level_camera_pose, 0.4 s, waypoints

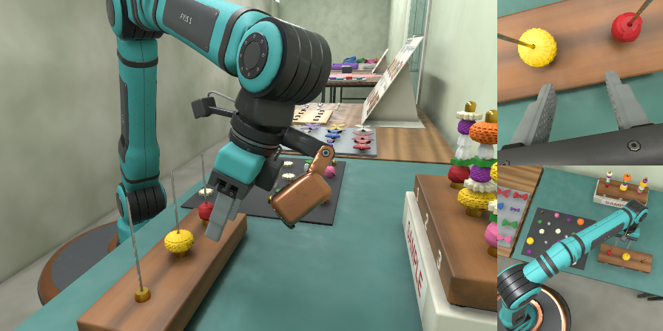R -43 224 429, -37 92 11, 30 0 95, 50. Camera 301, -1 32 95, 100 4 0
R489556357463592511530500595050

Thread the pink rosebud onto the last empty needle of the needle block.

R511558393464593511530501595040
